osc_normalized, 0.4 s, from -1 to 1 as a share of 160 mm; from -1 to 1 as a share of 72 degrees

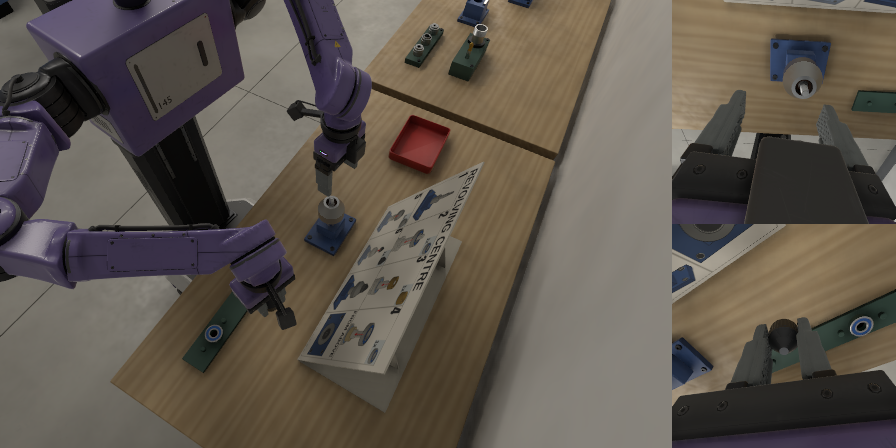R 553 -227 103, 0 0 -100, -19 -98 0, 29. L 511 37 185, 0 0 -100, 0 -100 0, 78. Base. Camera 790 -373 809, -29 43 -85, 80 60 3

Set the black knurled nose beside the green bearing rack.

[0.068, -0.470, -0.276, -0.002, 0.000, -0.182, 1.00, 0.009, -0.073, -0.201, 0.000, 0.000, 0.000, -0.66, 0.000, 0.000, 0.000]
